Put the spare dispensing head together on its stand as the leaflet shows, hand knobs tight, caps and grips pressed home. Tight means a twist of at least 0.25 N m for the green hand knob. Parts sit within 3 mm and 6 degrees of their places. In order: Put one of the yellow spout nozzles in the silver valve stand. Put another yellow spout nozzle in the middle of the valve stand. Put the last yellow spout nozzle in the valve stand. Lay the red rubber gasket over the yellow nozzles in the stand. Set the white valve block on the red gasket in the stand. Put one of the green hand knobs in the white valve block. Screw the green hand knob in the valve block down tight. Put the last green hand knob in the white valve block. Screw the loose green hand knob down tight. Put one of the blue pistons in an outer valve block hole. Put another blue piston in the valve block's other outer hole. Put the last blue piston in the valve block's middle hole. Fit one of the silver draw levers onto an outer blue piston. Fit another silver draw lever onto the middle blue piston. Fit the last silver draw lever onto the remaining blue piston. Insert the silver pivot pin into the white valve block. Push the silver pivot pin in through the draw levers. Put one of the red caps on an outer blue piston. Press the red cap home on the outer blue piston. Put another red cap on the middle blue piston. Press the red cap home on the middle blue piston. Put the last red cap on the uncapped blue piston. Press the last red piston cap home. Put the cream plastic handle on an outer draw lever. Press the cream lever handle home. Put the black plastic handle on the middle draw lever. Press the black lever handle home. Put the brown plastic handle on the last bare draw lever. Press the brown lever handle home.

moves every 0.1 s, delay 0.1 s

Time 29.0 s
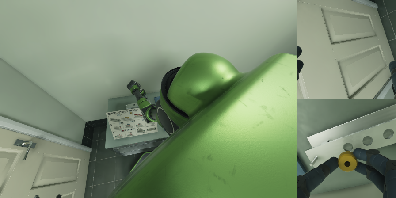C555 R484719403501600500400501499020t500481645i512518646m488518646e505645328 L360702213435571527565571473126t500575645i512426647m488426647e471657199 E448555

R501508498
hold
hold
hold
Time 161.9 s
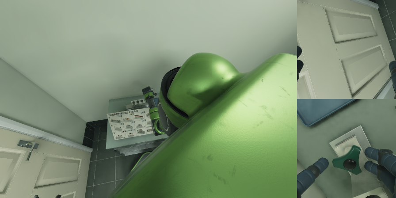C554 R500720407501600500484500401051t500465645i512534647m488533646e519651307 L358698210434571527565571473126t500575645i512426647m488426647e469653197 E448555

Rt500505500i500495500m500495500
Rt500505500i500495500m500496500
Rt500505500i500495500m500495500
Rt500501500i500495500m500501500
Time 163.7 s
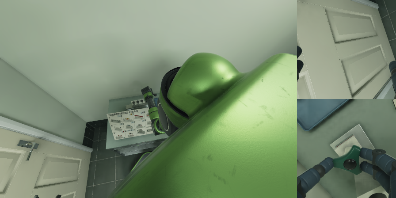C554 R500720407501600500467501406037t500473645i512527647m488528646e518650308 L358698210434571527565571473126t500575645i512426647m488426647e469653197 E448555

R501499499500525500500
R501499499500525500500
R501499498500525500500
R501499498501525500500
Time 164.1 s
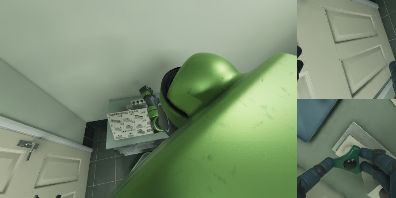C554 R501720407501600500442500419037t500473645i512526647m488528646e516649312 L358698210434571527565571473126t500575645i512426647m488426647e469653197 E448555

R501499499501525500500
R500499499500525500500
R500499499500526500500
R500499499500526500500
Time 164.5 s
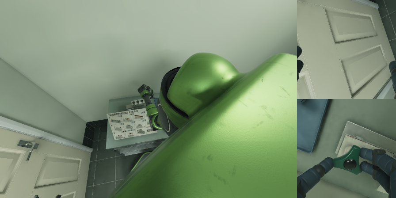C554 R501720407500600500421501439037t500473645i512526647m488527646e514648315 L358698210434571527565571473126t500575645i512426647m488426647e469653197 E448555

R500499499500525500500
R500499498500525500500
R500499498500525500500
R500500498500525500500
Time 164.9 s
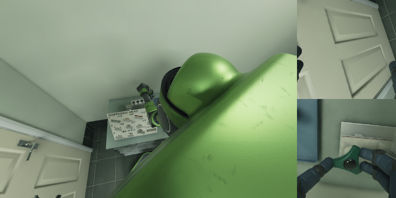C554 R501720407501600500407501463037t500473645i512526646m488527646e512646320 L358698210434571527565571473126t500575645i512426647m488426647e469653197 E448555

R500500498500525500500
R500500498500525500500
R500499498500525500500
R500499498500525500500
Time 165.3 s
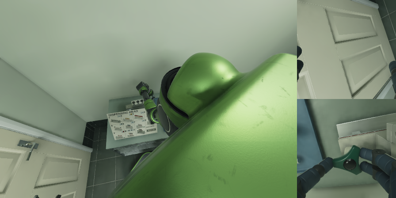C554 R501720406501600501400501491037t500473645i512526646m488527646e510644325 L358698210434571527565571473126t500575645i512426647m488426647e469653197 E448555

R501499498500526501500
R501499498500526501500
R500499498500526501500
R500499498499525500500
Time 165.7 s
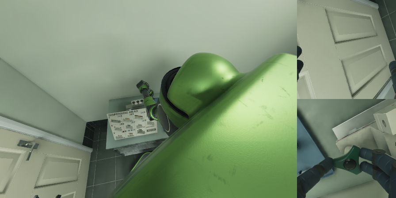C554 R501720406500600501402500520037t500473645i512526646m488527646e510641330 L358698210434571527565571473126t500575645i512426647m488426647e469653197 E448555

R499499498499525500500
R499499498500525500500
R499499498500525500500
R499499498500524500500
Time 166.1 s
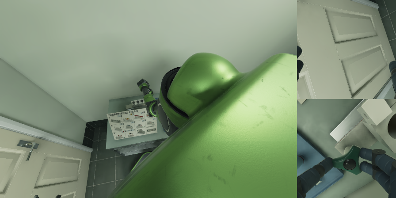C554 R501720405501600500411501546037t500473645i512526646m488527646e509638334 L358698210434571527565571473126t500575645i512426647m488426647e469653197 E448555

R499499498500520501500
R500499499500514501500
R500499499500508500500
hold
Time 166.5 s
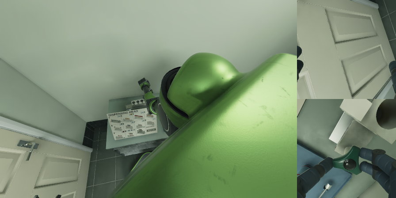C554 R501720405500600500422500562037t500473645i512526646m488527646e509636337 L358698210434571527565571473126t500575645i512426647m488426647e469653197 E448555

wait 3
Rt500508498i500494499m500494499
Rt500499500i500499500m500499500
Rt500498500i500502500m500502500
Rt500498500i500503500m500503500
Rt500497500i500504500m500504500
Rt500494500i500508500m500507500
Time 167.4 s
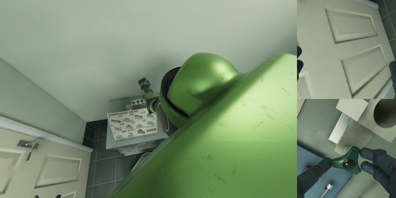C554 R501720405501600500422501563043t500469645i512529647m488530647e509636338 L358698210434571527565571473126t500575645i512426647m488426647e469653197 E448555

Rt500493500m500505500
Rt500495500m500504500
Rt500498500
hold
R500497499
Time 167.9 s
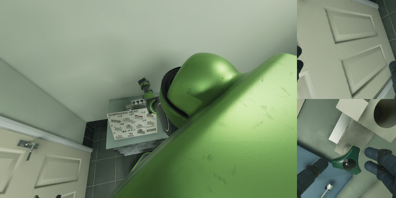C554 R501720405501600500422501563055t500463645i512535647m488535646e509636338 L358698210434571527565571473126t500575645i512426647m488426647e469653197 E448555

R501493499
R501489499
R501486498
R501486498500497501500
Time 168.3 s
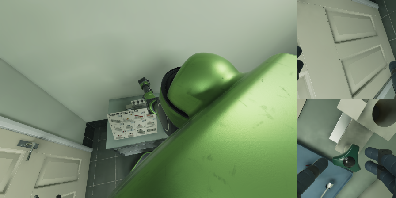C554 R501717405501600500422501563055t500463645i512535647m488535646e510637336 L358698210434571527565571473126t500575645i512426647m488426647e469653197 E448555

R501488499500491500500
R501491499500484500500
R501494500500479500500
R501497500500477500500
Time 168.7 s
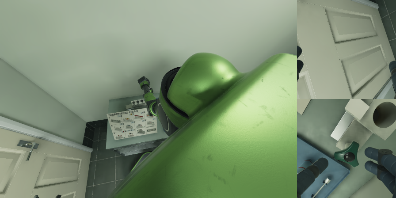C554 R501714405500600500414500551055t500463645i512535647m488535646e510639334 L358698210434571527565571473126t500575645i512426647m488426647e469653197 E448555

R501499500500476500500
R501499500500476500500
R500499500500476500500
R500499499500476500500
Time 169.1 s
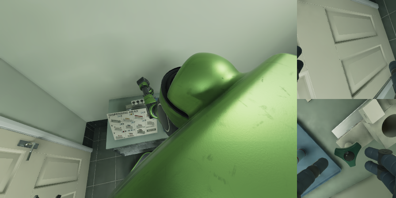C554 R501714406500600500404500526055t500463645i512535647m488535646e510641330 L358698210434571527565571473126t500575645i512426647m488426647e469653197 E448555

R500499499501476499500
R501499500501476499500
R501500500501476500500
R500499501500476500500
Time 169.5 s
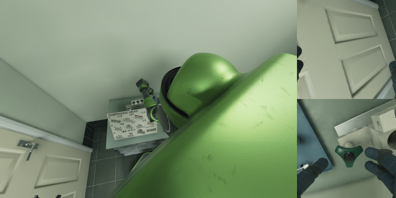C554 R501714406501600500400501499055t500463645i512535647m488535646e511643325 L358698210434571527565571473126t500575645i512426647m488426647e469653197 E448555

R500499500500476500500
R500499500500476500500
R500500500500476500500
R500499500501476500500
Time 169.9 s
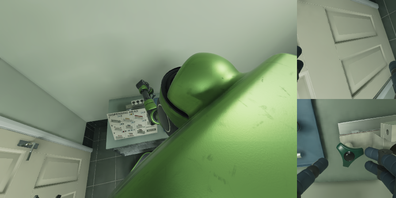C554 R501714407501600500404500472055t500463645i512535647m488535646e512646321 L358698210434571527565571473126t500575645i512426647m488426647e469653197 E448555

R500499500501476500500
R500499500501476500500
R500498500500476500500
R500499499500476500500
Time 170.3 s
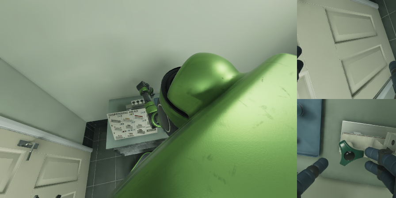C554 R501714407501600500415501447055t500463645i512535647m488535646e514648316 L358698210434571527565571473126t500575645i512426647m488426647e469653197 E448555

R500498499500476500500
R500499499500476500500
R500499500501476500500
R500499500501476500500
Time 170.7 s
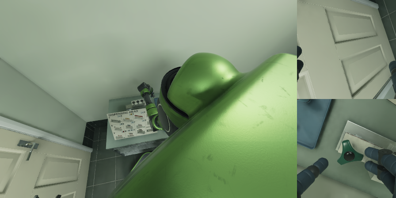C554 R501714407501600500432501426055t500463645i512535647m488535646e515649312 L358698210434571527565571473126t500575645i512426647m488426647e469653197 E448555

R500500499500476500500
R499499500500476500500
R499500499500476500500
R499500500500476500500
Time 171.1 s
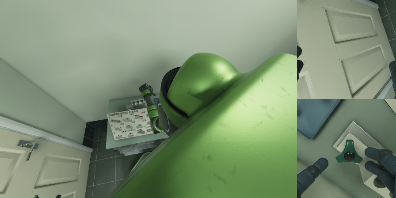C554 R500714407501600500455500411055t500463645i512535647m488535646e517650309 L358698210434571527565571473126t500575645i512426647m488426647e469653197 E448555

R500501500501476501500
R500504500500478501500
R499507499500482501500
R499508499500488500500
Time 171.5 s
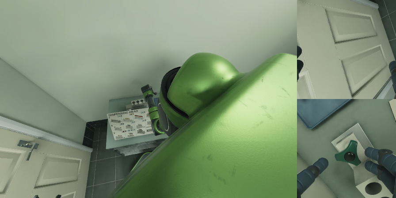C554 R500715408501600500479500402055t500463645i512535647m488535646e518651307 L358698210434571527565571473126t500575645i512426647m488426647e469653197 E448555

R500509499
R500509498
R501509499
R501508499
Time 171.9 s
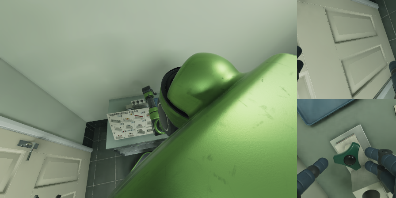C554 R500718407501600500484500401055t500463645i512535647m488535646e519651307 L358698210434571527565571473126t500575645i512426647m488426647e469653197 E448555

R501505499
hold
hold
Rt500505500i500495500m500495500
hold
